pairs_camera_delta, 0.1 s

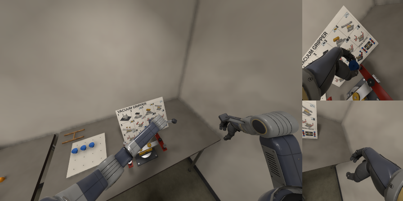R 365 161 502, 0 79 61, 33 -58 75, 44, tips 15 18 124, 24 76 125, 6 76 125, -10 40 66, -22 39 59. L 39 211 757, 0 79 62, 15 61 -78, 28, tips 15 -24 124, 24 -67 125, 6 -68 125, -10 -43 56, -22 -42 51. Base. Camera 802, 0 -79 -61

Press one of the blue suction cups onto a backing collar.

R: position x=+0 y=+0 z=+0 grip=+1 thumb thumb_x=+0 thumb_y=+0 thumb_z=+0 index index_x=+0 index_y=+0 index_z=+0 middle middle_x=+0 middle_y=+1 middle_z=+0 ring ring_x=+0 ring_y=+0 ring_z=+0 little little_x=+0 little_y=+0 little_z=+0 | L: position x=+1 y=-3 z=-2 rotation rx=+0.0 ry=+0.1 rz=+0.0 grip=+2 thumb thumb_x=+0 thumb_y=+2 thumb_z=+0 index index_x=+0 index_y=-2 index_z=+0 middle middle_x=+0 middle_y=-2 middle_z=+0 ring ring_x=+0 ring_y=+1 ring_z=+0 little little_x=+1 little_y=+1 little_z=+0
